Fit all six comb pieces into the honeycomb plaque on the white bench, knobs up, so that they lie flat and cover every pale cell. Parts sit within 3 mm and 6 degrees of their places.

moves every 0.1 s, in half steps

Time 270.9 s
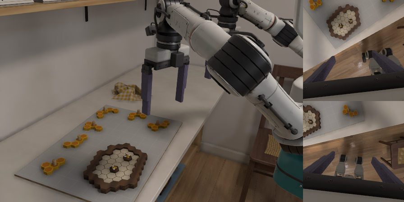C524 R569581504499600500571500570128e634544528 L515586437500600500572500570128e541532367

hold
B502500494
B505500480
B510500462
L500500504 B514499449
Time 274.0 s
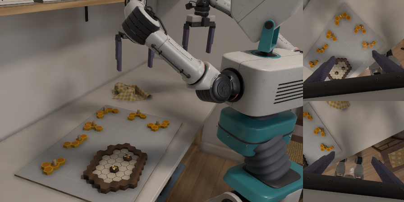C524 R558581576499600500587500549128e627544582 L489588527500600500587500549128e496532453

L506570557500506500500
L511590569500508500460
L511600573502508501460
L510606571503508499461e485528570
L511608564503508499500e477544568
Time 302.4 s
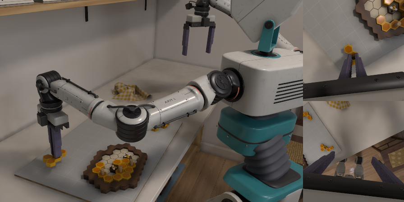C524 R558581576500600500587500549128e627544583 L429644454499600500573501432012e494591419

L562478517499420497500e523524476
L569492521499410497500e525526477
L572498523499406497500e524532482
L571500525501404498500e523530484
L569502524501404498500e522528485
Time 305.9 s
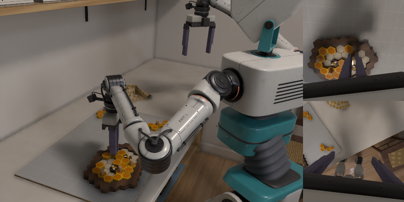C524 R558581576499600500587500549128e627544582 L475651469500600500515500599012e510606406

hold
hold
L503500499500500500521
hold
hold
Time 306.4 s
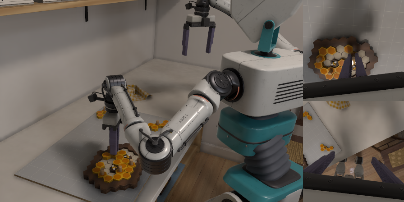C524 R558581576499600500587500549128e627544582 L475651469499600500515500599022e511606406

hold
hold
hold
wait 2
L498490499
L501480503
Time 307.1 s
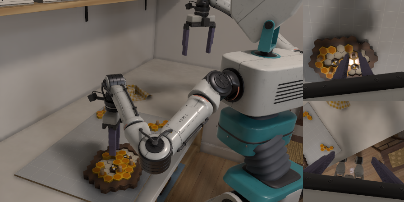C524 R558581576499600500587500549128e627544582 L475649469500600500515500599033e510606406

L507468516501508498500
L518464533500520500500
L538476559500538500500
L556492583500554500500e448452534
L564498597500562500500e436432546
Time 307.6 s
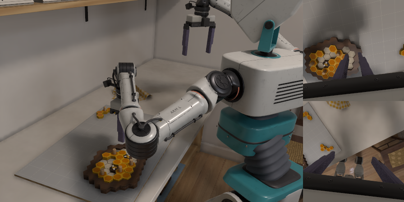C524 R558581576500600500587500549128e627544582 L483643481499600500542501591033e501599412

L567500604501566498500
L567500604501566498500
L565500603501566498500
L565500603501566498500
L563502602504564498500
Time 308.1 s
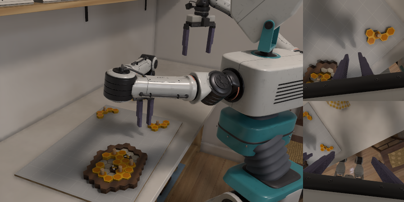C524 R558581576500600500587500549128e627544582 L503643512499600498590502543033e483571438

L564502604504564498500e489400635
L563504602504562498500e508408641
L552512581504550498500e520430613
L536518553504534498500e517464575
L516516528503518499500
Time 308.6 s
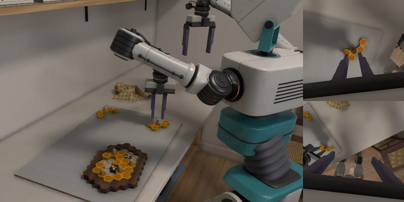C524 R558581576500600500587500549128e627544583 L516646533499600499600501500033e485550470

L506512510
hold
hold
hold
L496510502
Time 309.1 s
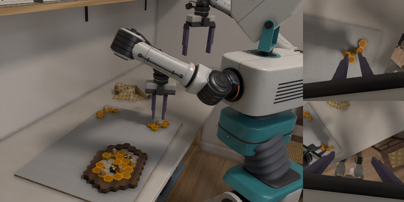C524 R558581576499600500587500549128e627544583 L517648534499600500600501499033e485550472

L495520504
L498524503
L499524502500500500475
L499520502
L499514502
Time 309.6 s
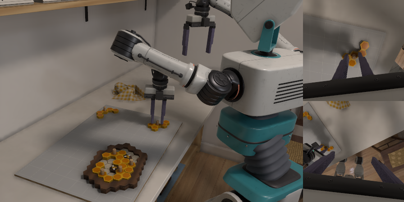C524 R558581576499600500587500549128e627544583 L516654535500600500600500499027e485552475

hold
hold
L501500498501500498494
L501500498500500500494
L500502500500500500494
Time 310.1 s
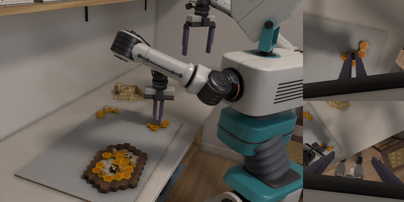C524 R558581576499600500587500549128e627544583 L516654534500600500600500499012e484552475

hold
hold
L497492494500504500500
L489478482500512500500
L474456453500532500500
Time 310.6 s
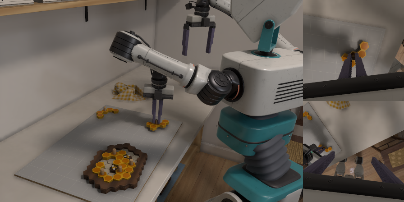C524 R558581577499600500587501549128e627544583 L514651531500600500600500491012e484552472

L457440422500552500500
L444444401500564500500e495564345
L440458393497570501500e505606348
L440478393496570502500
L442490397496570502500
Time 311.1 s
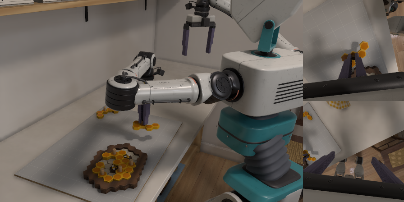C524 R558581576499600500587501549128e627544583 L499639504500600502575501434012e485575432

L445500396496572502500
L442504392496572502500e567622428
L443504388496572502500e572564428
L443498388496572502500e569530434
L441496391496572502500e564514442
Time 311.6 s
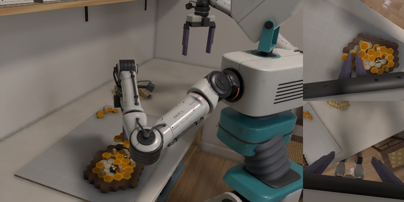C524 R558581576499600500587501549128e627544583 L484639475501600502516502401012e504603411

L440500393498570503500e560500449
L447508404498564503500e552500458
L457514419497554501500
L472522449497534501500
L486530476499514502500
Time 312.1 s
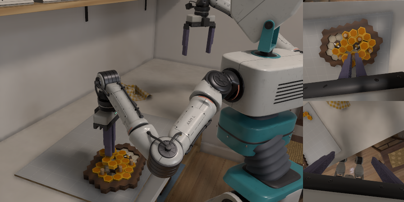C524 R558581576499600500587500549128e627544582 L474642455501600501470501404012e517605401

L495524493
L498514499
L498506499
hold
L500500500
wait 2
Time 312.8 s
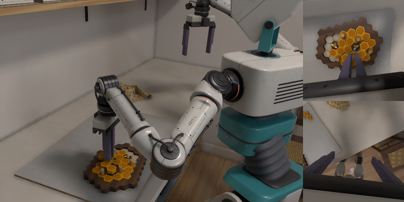C524 R558581576499600500587500549128e627544582 L473646454500600501469501405012e518606400

L500504500500502500500
L500508500
L500510500500502500500
L500510500
L500512500
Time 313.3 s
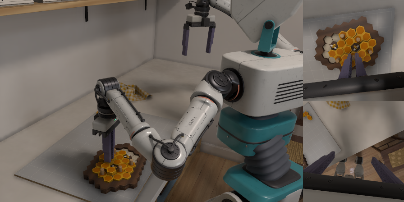C524 R558581576499600500587500549128e627544582 L473648454500600501468501405012e519606400

L502512501
L502512501
L500510500
L498506499
hold
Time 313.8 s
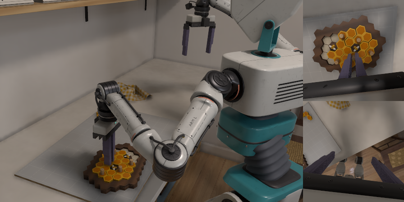C524 R558581576499600500587500549128e627544582 L473651454500600501468501405012e520606400

hold
L500502500500500500520
hold
hold
hold
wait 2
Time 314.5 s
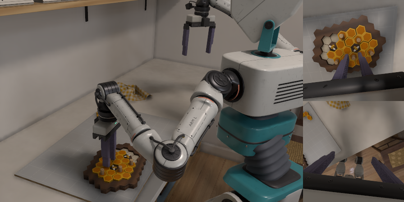C524 R558581576499600500587500549128e627544582 L473651454500600501468501405032e520606400

L499490502
L498476503500496500500
L494460518500482500500
L488452537500464500500
L479466564500440500500
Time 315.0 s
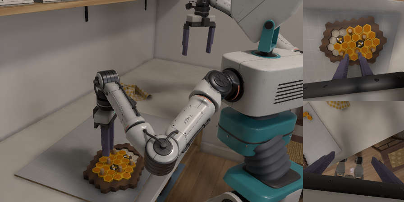C524 R558581576499600500587500549128e627544582 L472643458500600501482501402032e514605403

L473486586498418499500e425458545
L470496599498408499500e424448551
L471500601500404500500e431444555
L472500600502404501500
L472500600502404501500
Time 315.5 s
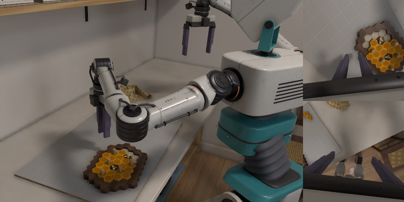C524 R558581576499600500587500549128e627544583 L463642487500600499569499428032e494590418

L470498599502404501500
L470498599502404501500
L472500600502406501500
L469502600502406501500e472420600
L469504600502404501500e484422604
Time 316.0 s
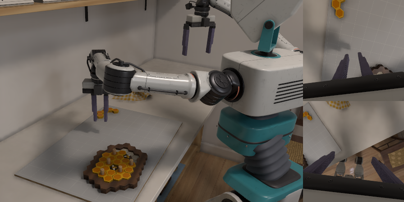C524 R558581576499600500587500549128e627544583 L455641515501600499599500511032e482568442

L469500598501404503500e492438609
L471502597502404501500e503446615
L473504593503408502500
L475508578503424502500
L483516557502446501500
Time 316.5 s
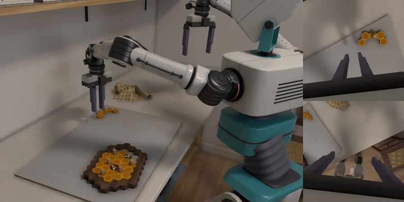C524 R558581576499600500587500549128e627544582 L448642537500600499564500576032e483557473

L491516532502470501500
L496510511502490501500
hold
hold
L500500500
hold
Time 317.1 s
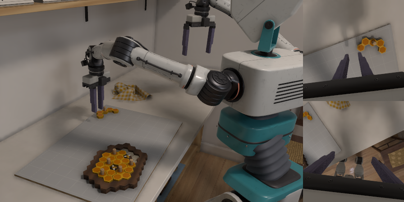C524 R558581576499600500587500549128e627544582 L447644541500600500554500584032e483558478

B500500499
B503500489
B508500474
L502500504 B512500463
B512499465
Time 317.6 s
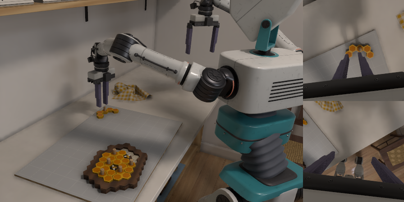C524 R565581584499600500591500542128e633544584 L451644558500600500561500580032e482558489

B507500479
L498500496
hold
hold
hold
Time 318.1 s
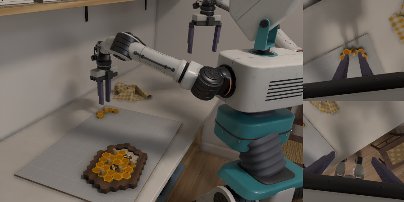C524 R566581586499600500592500540128e635544585 L451645562500600500562500578032e481558495

hold
hold
L500506500
L500512500
L498520499
L497528501
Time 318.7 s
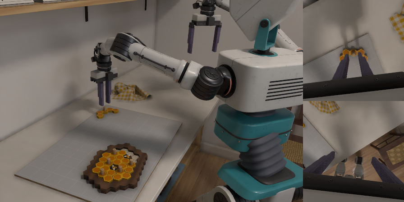C524 R566581586499600500592500540128e635544585 L451646562500600500562500578032e481559496

L499532502
L502528501500500500476
L500520500
L500514500
Le502496504
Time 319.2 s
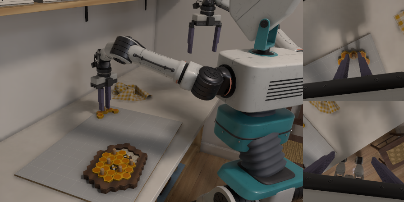C524 R566581586499600500592500540128e635544585 L451653562500600500562500578028e481562497

hold
hold
L500500500500500500494
L500500500500500500494
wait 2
L500490500
L501478498
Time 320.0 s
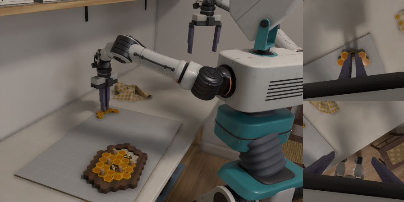C524 R566581586500600500592500540128e635544585 L451653562500600500562500578012e481560498

L504456489500506500500
L513438470500514500500
L526440439500528500500
L538456407498542499500
L545478390498550499500
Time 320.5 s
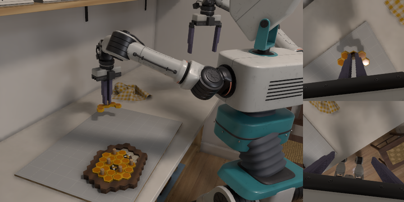C524 R566581586499600500592501540128e635544585 L456640553499600501574500567012e479554479

L549492387497552498500
L546500393497550498500
L542500400497548498500
L539502405497546498500
L539504405497546498500e528662435
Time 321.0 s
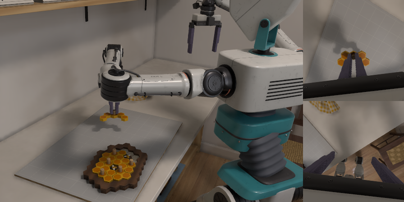C524 R566581586499600500592501540128e635544585 L468638524499600501597500526012e480581446

L538506402496546500500e542624444
L540506396496546500500e553578433
L542504395496548500500e559546426
L543504391496550500500e569518413
L544504389496552500500e580502406
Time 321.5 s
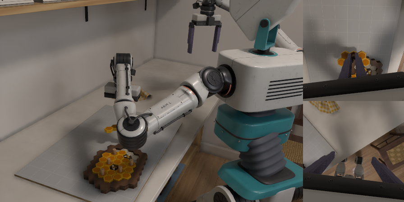C524 R566581586500600500592500540128e635544585 L481639494499600502597501476012e496604426

L543508393496550500500e590502413
L538514407497544498500e592508429
L527524437497530498500e571506453
L514530469498516499500e545506475
L504524489e520502489
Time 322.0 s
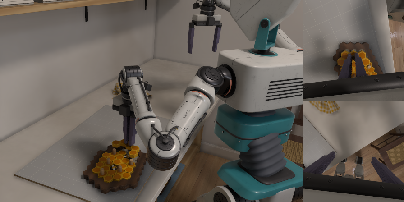C524 R566581586499600500592500540128e635544585 L489643475499600501584501446012e517607410

L502514497
L501506498
hold
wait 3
L499500502
hold
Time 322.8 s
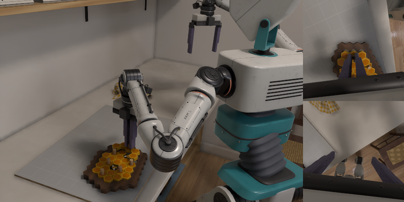C524 R566581586499600500592500540128e635544585 L490646474500600500583500445012e518607409

hold
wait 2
L501504503
L502508504
L501508503
L500510500
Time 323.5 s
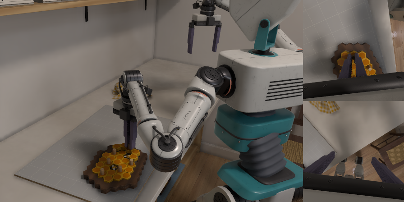C524 R566581586499600500592500540128e635544585 L490648474500600500583500445012e518607409

L500510500
L500510500
L500512500
L500510500
hold
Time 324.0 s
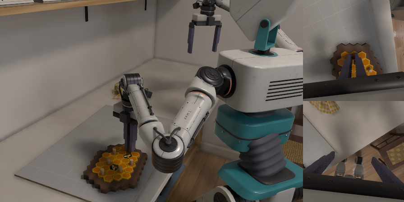C524 R566581586499600500592500540128e635544585 L490650474500600500583500445012e519607409

hold
hold
L500500500500500500520
hold
hold
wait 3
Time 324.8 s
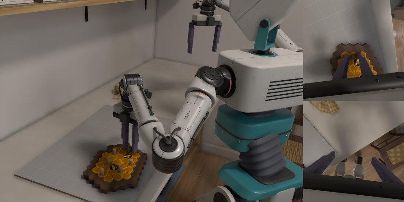C524 R566581586499600500592500540128e635544585 L490651474500600500583500445032e519607409

hold
hold
L500490500
L500476500
L500452500
L499430502500500500538e467472509
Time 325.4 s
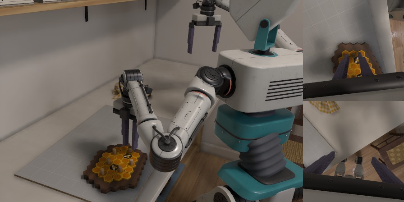C524 R566581586499600500592500540128e635544585 L490645474500600500583501445032e517607410

L499420502e464442502
L501440503e473446498
L501474503
hold
hold
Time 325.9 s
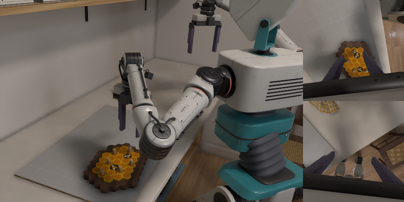C524 R566581586500600500592500540128e635544585 L490632475499600500583501445070e511598410

hold
hold
hold
hold
hold
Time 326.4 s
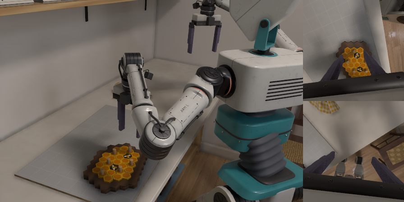C524 R566581586499600500592500540128e635544585 L490633475500600500583500445070e511598410

hold
hold
hold
hold
hold
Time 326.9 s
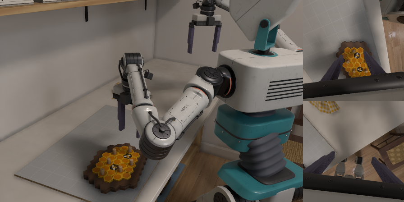C524 R566581586499600500592500540128e635544585 L490633475500600500583500445070e511598410

done
